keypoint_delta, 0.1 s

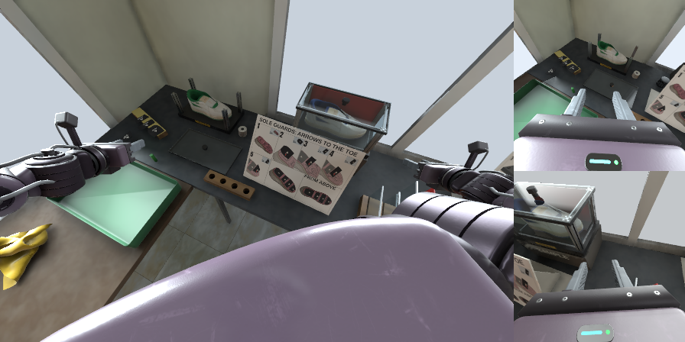R 521 494 336, 5 61 79, 100 0 -7, 45. L -362 401 338, -1 57 82, 100 0 1, 51. Base. Camera 1625, 0 85 53, 100 0 0

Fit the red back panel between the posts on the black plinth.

R528520470519505501518505488 L500500499 B500500500
